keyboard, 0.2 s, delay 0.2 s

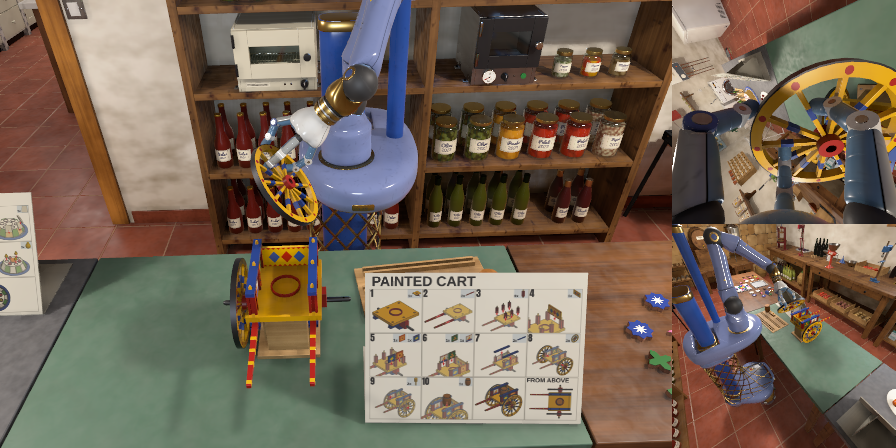R -148 569 1007, -75 67 -1, 47 52 -72, 64, tips 0 -39 146, 35 19 146, -34 21 146. Base. Camera 937, -1 60 80, 100 2 0

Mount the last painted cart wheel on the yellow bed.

> d28 r2 s15 i6 q3 j5 x15
